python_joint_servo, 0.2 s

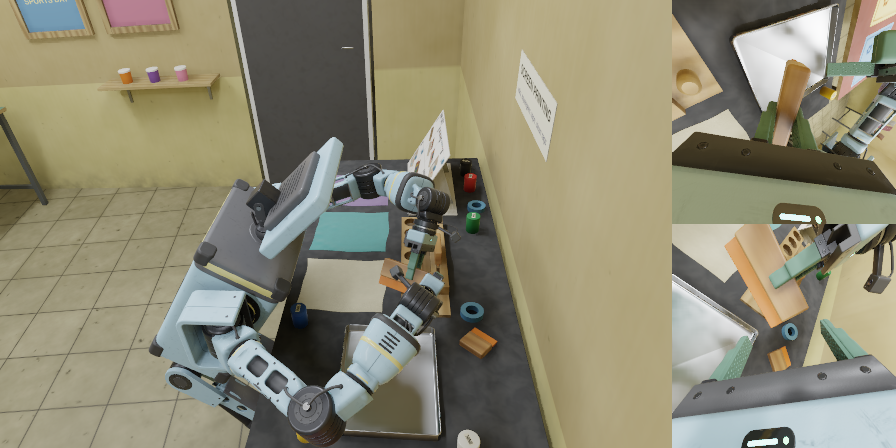R joints 123 44 -69 96 118 -64 -93, 562 -90 233, 12 79 -61, 54 46 70, 96. L joints 134 23 -83 78 -51 82 32, 526 4 211, -26 -55 -79, -36 -70 61, 22. Torso joints 307. Base. Camera 518 -1008 1112, -15 80 -58, 99 12 -9
right.servo_j([2.154, 0.770, -1.212, 1.679, 2.055, -1.113, -1.617])
right.gripper.move(0.096)
left.servo_j([2.341, 0.395, -1.447, 1.363, -0.886, 1.437, 0.550])
left.gripper.move(0.022)
torso.move(0.307)
base.move(0.000, 0.000, 0.000)

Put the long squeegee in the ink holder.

right.servo_j([2.174, 0.776, -1.248, 1.701, 2.001, -1.076, -1.432])
right.gripper.move(0.097)
left.servo_j([2.346, 0.418, -1.442, 1.360, -0.898, 1.496, 0.474])
left.gripper.move(0.000)
